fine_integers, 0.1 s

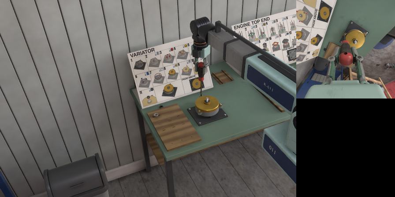R 118 -663 219, -1 0 -100, -52 86 0, 31. Base. Camera 714 546 1120, -20 -76 -62, -94 33 -11
11758,-66318,21908,8411,-30215,-32,3127,0,0,0

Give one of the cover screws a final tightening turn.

11825,-66393,21509,3066,-31239,11,2259,-5,0,1
